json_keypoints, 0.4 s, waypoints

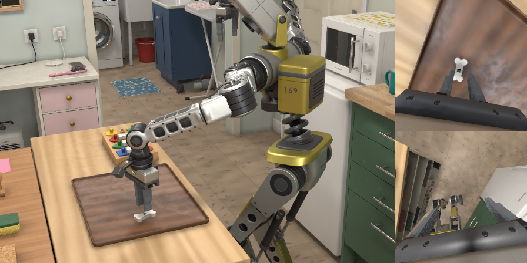R 378 -278 346, 0 0 -100, 0 -100 0, 110. L 149 619 44, 0 0 -100, 93 -36 0, 31. Base. Camera -745 1698 800, 51 -78 -36, -84 -54 -3
{"right": {"points": [378.0, -278.0, 466.1, 378.0, -212.9, 346.1, 378.0, -342.9, 346.0]}, "left": {"points": [148.4, 619.3, 164.2, 172.7, 609.9, 44.3, 124.8, 628.1, 44.1]}, "base": [0.0, 0.0, 0.000]}

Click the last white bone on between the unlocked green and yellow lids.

{"right": {"points": [378.0, -277.8, 466.4, 378.0, -212.8, 346.4, 378.0, -342.8, 346.4]}, "left": {"points": [143.2, 624.4, 163.0, 167.4, 615.3, 43.0, 119.4, 633.4, 42.9]}}
